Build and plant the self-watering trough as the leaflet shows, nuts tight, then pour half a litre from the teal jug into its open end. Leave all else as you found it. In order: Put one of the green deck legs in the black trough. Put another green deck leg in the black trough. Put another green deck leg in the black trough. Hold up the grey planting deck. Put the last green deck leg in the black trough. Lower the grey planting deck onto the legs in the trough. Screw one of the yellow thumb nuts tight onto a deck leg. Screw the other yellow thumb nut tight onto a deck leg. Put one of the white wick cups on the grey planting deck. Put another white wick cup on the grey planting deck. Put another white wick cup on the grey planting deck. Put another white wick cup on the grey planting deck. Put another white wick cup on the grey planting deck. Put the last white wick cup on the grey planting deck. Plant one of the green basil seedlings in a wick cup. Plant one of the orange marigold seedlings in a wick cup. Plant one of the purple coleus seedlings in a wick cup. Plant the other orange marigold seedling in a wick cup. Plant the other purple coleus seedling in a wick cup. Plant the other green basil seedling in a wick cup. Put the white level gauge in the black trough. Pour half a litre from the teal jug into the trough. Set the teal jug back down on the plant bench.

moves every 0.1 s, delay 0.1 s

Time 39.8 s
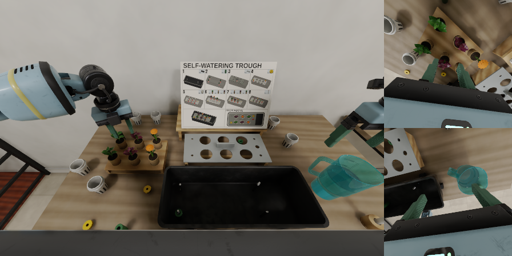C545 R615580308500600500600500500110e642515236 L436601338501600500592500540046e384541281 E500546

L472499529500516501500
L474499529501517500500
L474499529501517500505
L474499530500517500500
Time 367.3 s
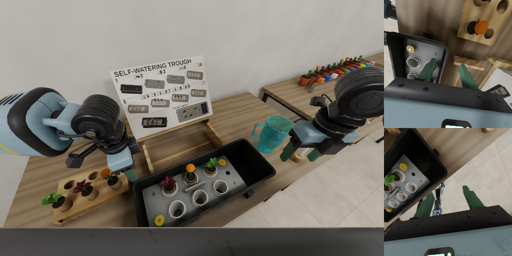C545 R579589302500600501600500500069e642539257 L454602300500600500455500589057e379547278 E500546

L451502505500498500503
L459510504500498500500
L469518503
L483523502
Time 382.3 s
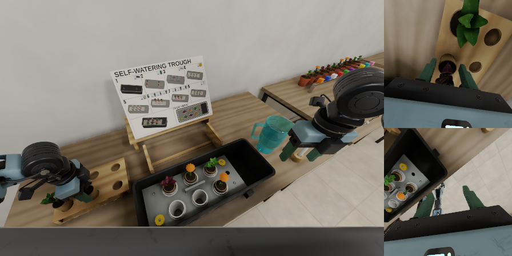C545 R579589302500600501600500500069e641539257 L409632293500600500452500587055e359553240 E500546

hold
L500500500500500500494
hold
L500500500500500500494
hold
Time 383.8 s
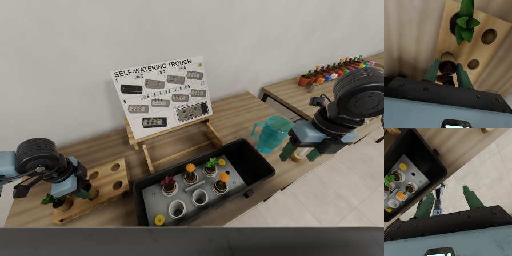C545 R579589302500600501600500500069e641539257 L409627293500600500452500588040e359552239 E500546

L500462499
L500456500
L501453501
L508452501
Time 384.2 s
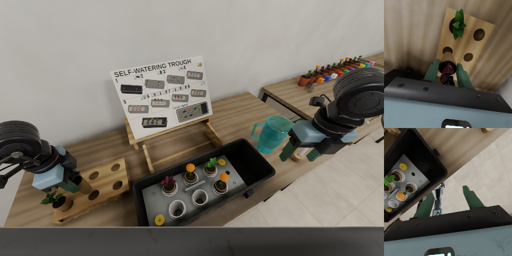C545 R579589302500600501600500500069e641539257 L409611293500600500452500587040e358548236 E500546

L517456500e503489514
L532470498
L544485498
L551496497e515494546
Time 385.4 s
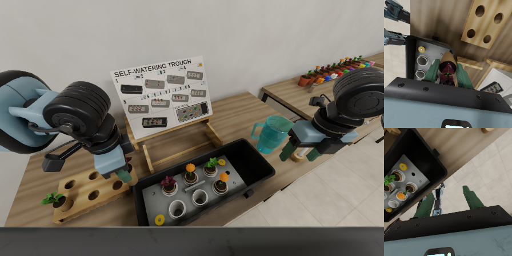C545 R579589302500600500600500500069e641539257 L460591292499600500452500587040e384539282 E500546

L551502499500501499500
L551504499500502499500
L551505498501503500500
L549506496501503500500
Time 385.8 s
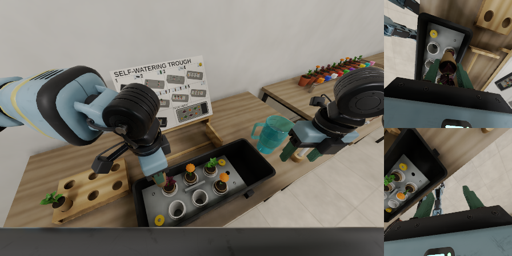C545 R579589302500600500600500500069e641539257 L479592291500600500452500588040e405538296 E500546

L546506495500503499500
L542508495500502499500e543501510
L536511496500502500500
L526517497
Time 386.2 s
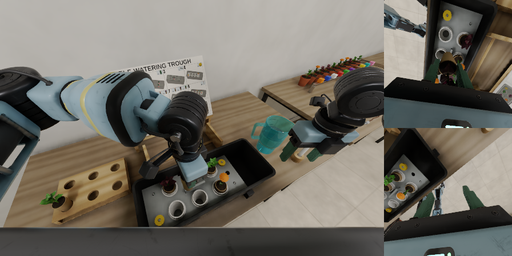C545 R579589302500600501600500500069e641539257 L502595289500600500456500590040e426539303 E500546

L516523498500501499500
L507525499
L502523499
L500518499
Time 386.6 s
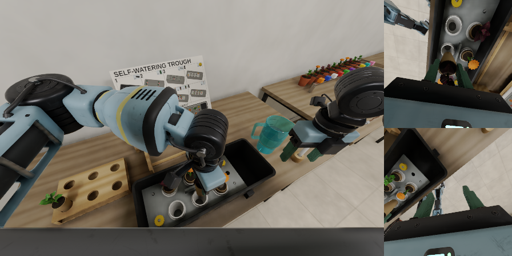C545 R579589302500600501600500500069e641539257 L510604288500600500458500591040e435543304 E500546

L500514499
L500508500
hold
hold
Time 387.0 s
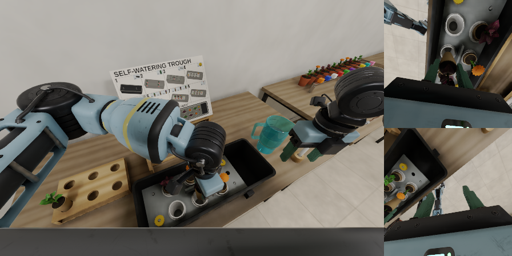C545 R579589302500600501600500500069e642539257 L510610288500600500458500591040e435547304 E500546

hold
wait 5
L499509499
L499519499
L500526499
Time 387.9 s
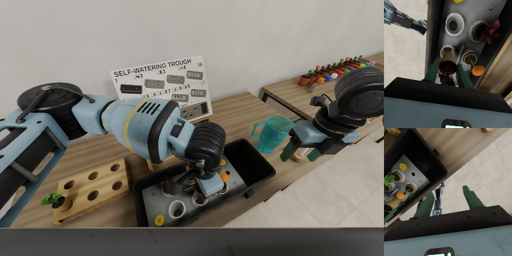C545 R579589302500600501600500500069e642539257 L510611288500600500458500591040e435548304 E500546

L500527500
L500525500
L501522500
L500517500
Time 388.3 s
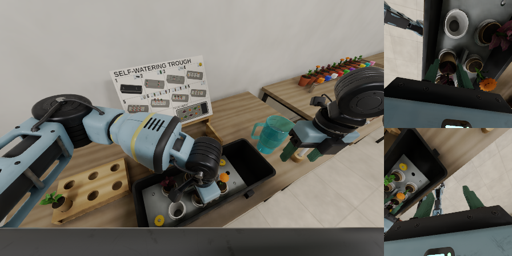C545 R579589302500600501600500500069e642539257 L510622288500600500458500591040e435554303 E500546

L500512500
L500506500
L500502500
hold
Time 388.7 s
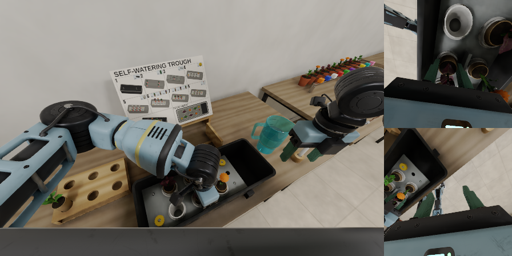C545 R579589302500600501600500500069e642539257 L510628288500600500458500591040e436558303 E500546

hold
L500500499500500500514
L501500499500500500506
hold
hold
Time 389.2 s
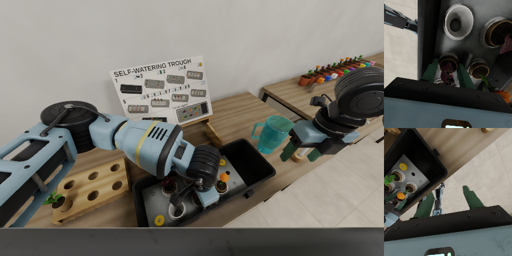C545 R579589302500600501600500500069e642539257 L510628288500600500458500591046e436558303 E500546

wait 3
L499490500
L499480500
L499471500
L499465499e498476501
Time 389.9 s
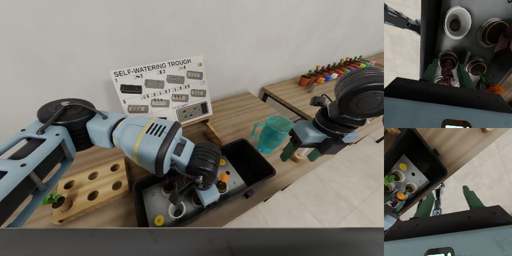C545 R579589302500600501600500500069e642539257 L510624288500600500458500591046e435555303 E500546

L496457500
L490454501500500500505
L474466504500499500500
L458481507
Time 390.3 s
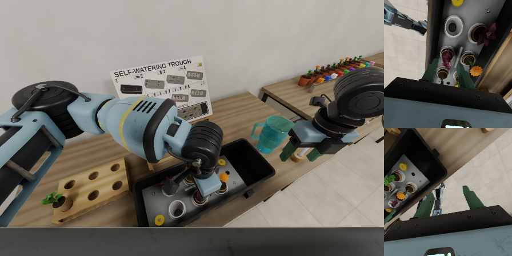C545 R579589302500600501600500500069e641539257 L509609288500600500458500591046e432545304 E500546

L449492508499498501500
L447497508
L447500509500498500500
L447501509500498500504
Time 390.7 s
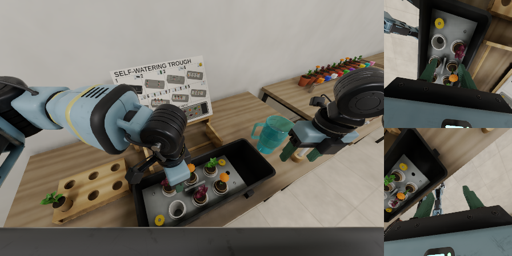C545 R579589302500600501600500500069e642539257 L488601291500600500456500590051e412542299 E500546

L447500509e449498471
L448500508500498501500
L448500508
L446500506500499500503
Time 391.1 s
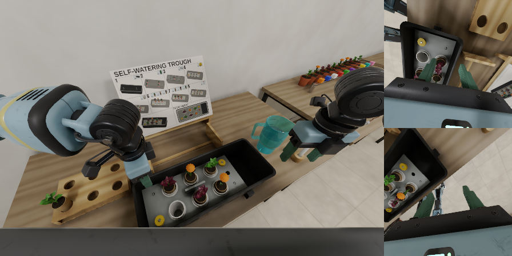C545 R579589302500600501600500500069e642539257 L468601294501600500454500589055e389542286 E500546

L446500501500499500500
L446501496
L447502493e467500449
L448502491
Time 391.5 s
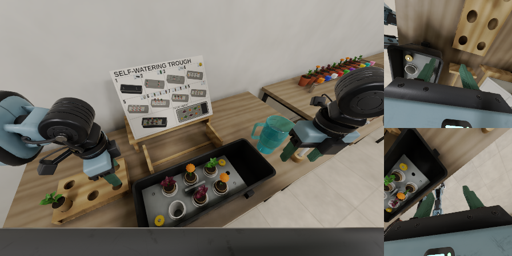C545 R579589302500600501600500500069e642539257 L442601295501600500452500588058e370544266 E500546

L449501489
L448500488500499501504
L447503487
L448505487
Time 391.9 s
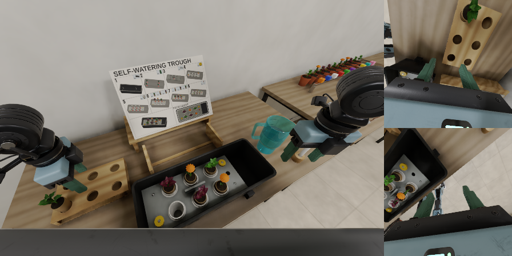C545 R579588301500600501600500500069e642539256 L420601290500600500452500587062e360545242 E500546

L451504488
L455504489
L462508490
L470513493500500500503
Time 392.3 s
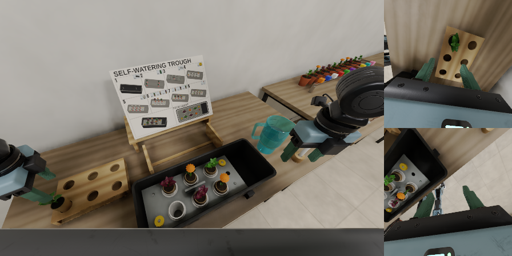C545 R579588301500600501600500500069e642539256 L399603285500600500451500587062e357547220 E500546

L482519496
L493522498500500500497
L498520499
L499514500
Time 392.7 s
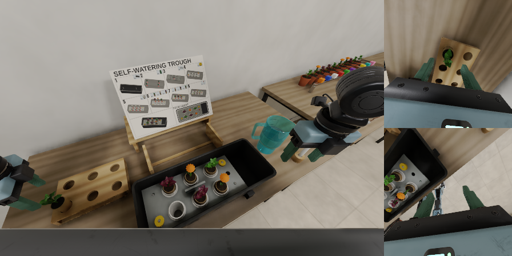C545 R579588301500600501600500500069e642539256 L390611282501600500451500587064e357547213 E500546

L500508500
hold
hold
hold
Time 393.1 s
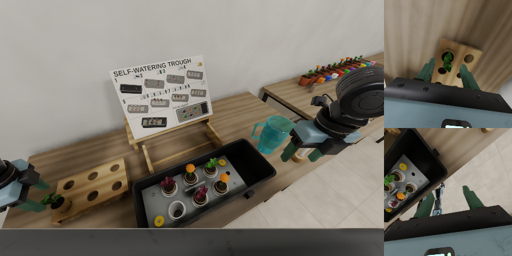C545 R579588301500600501600500500069e642539256 L390615282500600500451500587059e357547214 E500546

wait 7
L501509501500500501503
L502518501500501501497
L502524501
L501525502
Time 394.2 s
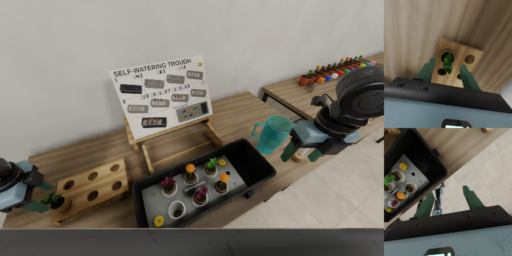C545 R579588301500600501600500500069e642539256 L390618283499600500452500588056e357547215 E500546

L500524502
L500521501500500500497
L500516499500500500507
L499511499
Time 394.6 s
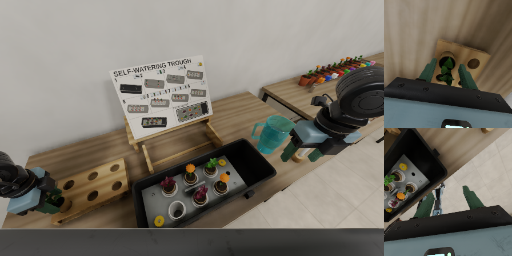C545 R579588301500600501600500500069e642539256 L391628283500600500452500588053e357548219 E500546

L499505500
L500502500
hold
hold
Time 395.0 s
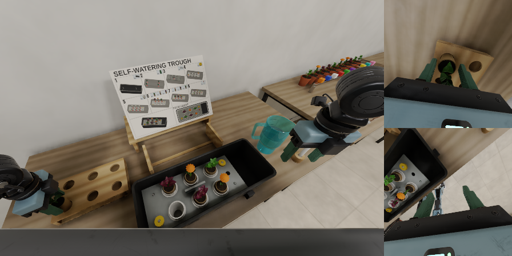C545 R579588301500600501600500500069e642539256 L390632283500600500452500588053e357548220 E500546

hold
hold
L500500500500500500494
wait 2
L500500500500500500494
hold
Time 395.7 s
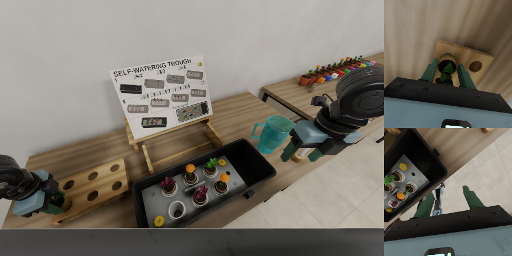C545 R579588301500600501600500500069e642539256 L390632283500600500452500588047e357548220 E500546

L500500500500500500494
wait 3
L500500500500500500494
hold
hold
L500493500
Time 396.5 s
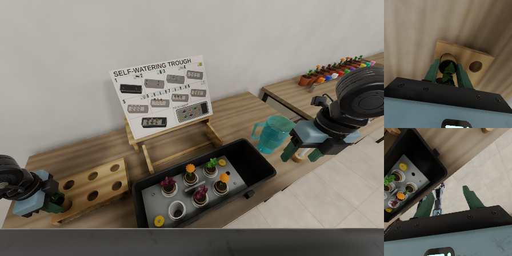C545 R579588301500600501600500500069e642539256 L390632283499600500452500588039e357548220 E500546

L501485500
L501478500
L501473500
L500467500
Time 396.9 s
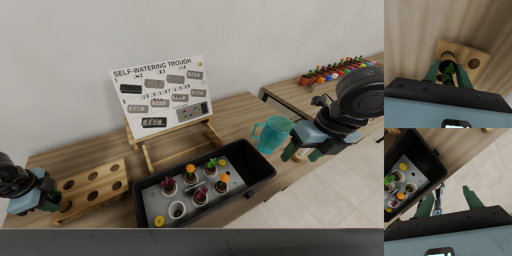C545 R579588301500600501600500500069e642539256 L391626283499600500452500588039e357547218 E500546

L500461500
L500455500e500501492
L501451500
L509453502
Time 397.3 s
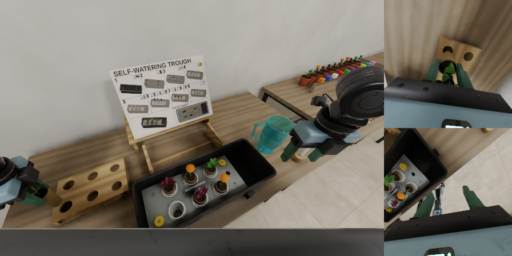C545 R579588301500600501600500500069e642539256 L391609283499600500452500588039e357546214 E500546

L519460505
L535476508
L546490509
L551498510e504492547
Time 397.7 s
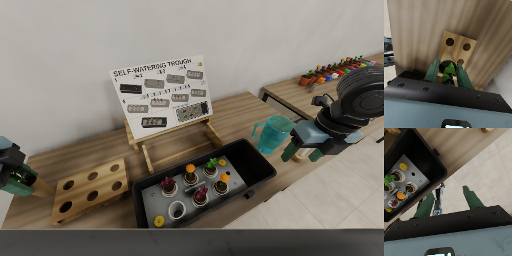C545 R579588301500600501600500500069e642539256 L399593285499600500452500588039e357546221 E500546

L551501511
L550502512e512491552
L550505511
L550500512
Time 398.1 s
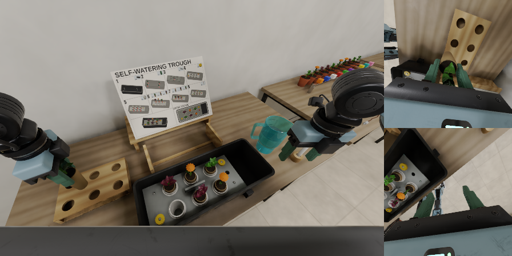C545 R579590302500600500600500500069e641539258 L421595291499600499452500588039e360544244 E500546

L550500510e525493552
L550500509
L550500506
L551501497500501499500e535494544
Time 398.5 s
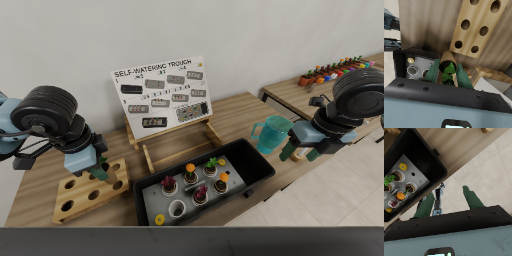C545 R579589302500600500600500500069e641539257 L442595295499600500452500588039e371541267 E500546

L551502489500502499500
L549501483
L548499480500502500500
L547500478500503500500
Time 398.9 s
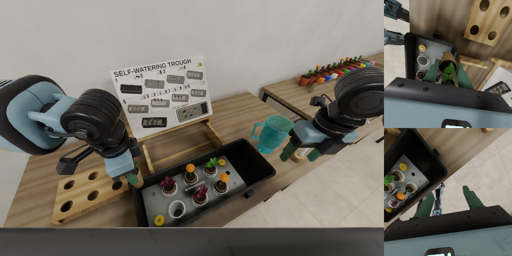C545 R579589302500600501600500500069e642539257 L464595291499600500453500589039e387539284 E500546

L545501479500503499500e547494527
L540504481500502499500
L534508484
L525516488500501500500
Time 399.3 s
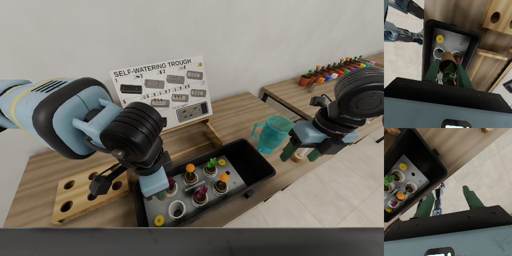C545 R579589302500600500600500500069e641539257 L483595282499600500457500590039e407537297 E500546

L516522492
L508524496500501499500
L502522499
L500519500
